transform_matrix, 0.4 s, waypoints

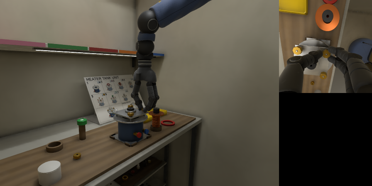R 837 -243 156, 1 0 -100, -100 -6 -1, 13, tips 0 -19 176, 15 16 178, -15 17 178. Base. Camera 369 310 344, 66 -73 -17, -74 -67 1
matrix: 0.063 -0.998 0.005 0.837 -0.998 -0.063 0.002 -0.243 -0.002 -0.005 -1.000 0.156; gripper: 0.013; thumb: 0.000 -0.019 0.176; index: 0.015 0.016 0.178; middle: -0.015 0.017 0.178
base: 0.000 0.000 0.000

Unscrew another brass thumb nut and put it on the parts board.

matrix: 0.781 -0.624 -0.001 0.834 -0.624 -0.781 0.004 -0.240 -0.004 -0.003 -1.000 0.157; gripper: 0.001; thumb: 0.000 -0.007 0.171; index: 0.015 0.007 0.175; middle: -0.015 0.009 0.175
